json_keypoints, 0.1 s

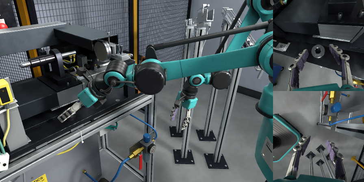R 469 -212 725, 19 -9 -98, 56 -81 18, 60. L 907 2 928, 69 -26 -67, -35 -93 0, 76. Camera 674 649 1349, 0 -89 -47, -100 1 0
{"right": {"points": [446.5, -201.9, 842.6, 446.6, -180.1, 718.0, 490.9, -244.7, 732.2]}, "left": {"points": [823.7, 33.4, 1008.9, 889.9, -43.1, 928.3, 924.1, 47.0, 928.6]}}

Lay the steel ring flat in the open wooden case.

{"right": {"points": [446.7, -201.8, 842.5, 446.7, -180.0, 718.0, 491.1, -244.6, 732.1]}, "left": {"points": [824.0, 34.2, 1008.9, 896.8, -24.8, 928.8, 917.2, 27.7, 928.4]}}
